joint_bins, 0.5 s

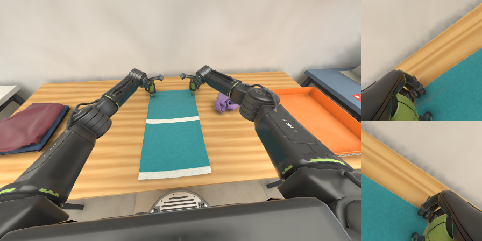R joints 78 13 -87 39 63 -44 38, 730 -138 17, 4 9 -100, 100 -3 4, 34, tips 15 23 124, 21 72 125, 4 73 125, -12 69 122, -28 72 109. L joints 71 9 -65 37 47 -51 30, 728 114 17, 3 -7 -100, -100 2 -3, 34, tips 15 -24 123, 21 -72 125, 4 -74 125, -13 -70 121, -27 -72 110. Torso joints 365. Base. Head -5 52. Camera 98 -7 527, 61 -5 -79, -9 -100 0

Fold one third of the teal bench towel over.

128 133 126 140 123 126 137 0 129 139 125 128 119 126 128 122 128 128 123 128 128 123 128 125 134 127 142 124 124 136 1 129 115 124 127 138 126 128 135 127 128 133 128 128 133 128 128 128 128 128 128 128
